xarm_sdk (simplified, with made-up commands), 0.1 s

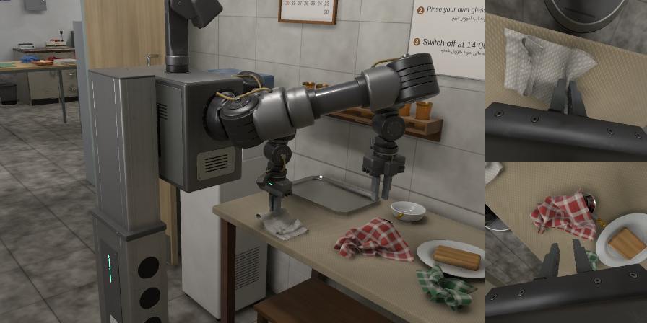R 494 -365 181, 0 0 -100, 94 -35 0, 24. L 389 -42 44, 0 1 -100, 0 100 1, 7. Base. Camera -635 -1086 689, 61 73 -31, 77 -64 2
right.set_servo_cartesian([493.7, -365.1, 181.4, -179.8, -0.2, 69.4])
right.set_gripper_position(186)
left.set_servo_cartesian([388.9, -42.1, 44.2, 179.7, 0.0, 179.7])
left.set_gripper_position(53)
base.move(0.0, 0.0, 0.0)

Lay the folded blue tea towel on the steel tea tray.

right.set_servo_cartesian([493.6, -365.1, 181.3, -179.8, -0.2, 69.4])
left.set_servo_cartesian([390.8, -47.6, 71.8, 179.5, -0.1, 179.7])
left.set_gripper_position(15)
